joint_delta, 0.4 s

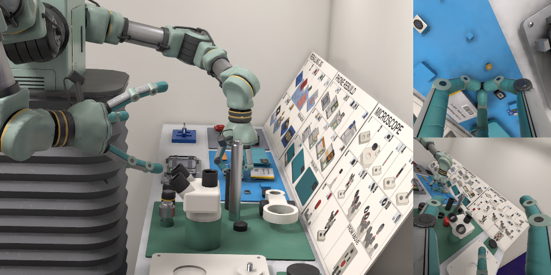R joints 12 121 -85 125 33 84 70, 285 -423 1029, 82 57 -7, 57 -82 3, 142, tips 0 -82 147, 71 41 147, -71 41 147. L joints 77 25 -98 93 -131 92 -140, 496 100 767, 0 0 -100, -100 5 0, 8, tips 0 11 132, 10 -6 132, -11 -6 133. Torso joints 330. Base. Camera 348 -1605 1313, 4 97 -25, 100 -3 3

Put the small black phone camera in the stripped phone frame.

L519503503513510514500492t500495497i492504494m508504494 B500500500
